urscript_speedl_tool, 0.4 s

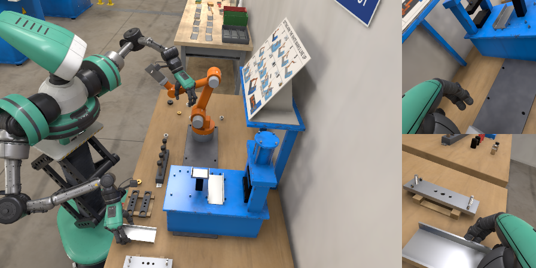R -220 979 553, 38 93 -3, -6 0 -100, 54, tips 15 13 124, 23 82 125, 7 81 125, -10 40 61, -21 40 55. L -38 705 1079, -1 100 -3, -80 1 60, 67, tips 15 -6 124, 24 -87 125, 6 -88 126, -10 -40 66, -21 -39 60. Base. Camera 1005, 4 64 76, 100 -6 0

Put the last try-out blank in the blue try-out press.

speedl(in_tool([0.051, -0.033, -0.181, 0.16, 0.02, -0.36]), a=5) # right
rq_move(152) # right
set_thumb([0.000, 0.000, 0.000]) # right
set_index([0.000, 0.000, 0.000]) # right
set_middle([0.000, 0.000, 0.000]) # right
set_ring([0.000, 0.001, -0.004]) # right
set_little([0.000, 0.001, -0.002]) # right
speedl(in_tool([0.000, 0.000, 0.000, 0.00, 0.00, 0.00]), a=5) # left
rq_move(78) # left
set_thumb([0.000, 0.000, 0.000]) # left
set_index([0.000, 0.000, 0.000]) # left
set_middle([0.000, 0.000, 0.000]) # left
set_ring([0.000, 0.000, 0.000]) # left
set_little([0.000, 0.000, 0.000]) # left
set_base([0.000, 0.000, 0.000])
